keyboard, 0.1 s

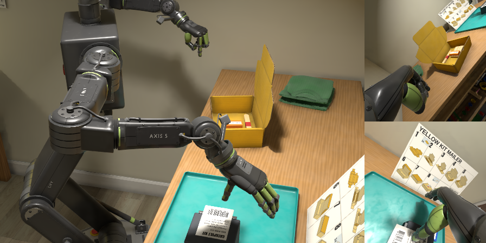R 149 741 877, 2 100 6, 94 0 -34, 96, tips 15 -12 123, 21 102 125, 4 107 125, -13 107 121, -28 104 102. L 58 710 1753, 22 97 -14, -80 26 54, 0, tips 21 -44 81, 18 -48 125, 6 -43 74, -10 -40 67, -22 -38 60. Base. Camera 1732, -1 50 86, 100 2 0

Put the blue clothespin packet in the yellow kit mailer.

R> a3 s15 e1 thumb 0 -1 -1
